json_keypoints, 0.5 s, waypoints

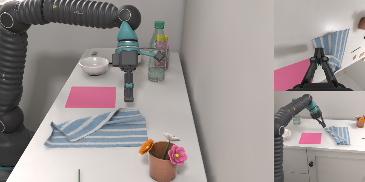R 547 -227 43, 6 -48 -88, 10 -87 48, 0. Camera 595 -1049 460, -3 90 -43, 100 5 3
{"arm": {"points": [539.1, -169.9, 147.8, 545.5, -218.7, 37.9, 547.6, -236.1, 47.5]}}

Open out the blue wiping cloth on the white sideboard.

{"arm": {"points": [537.0, -159.6, 126.2, 542.8, -201.7, 12.3, 547.1, -235.8, 32.0]}}
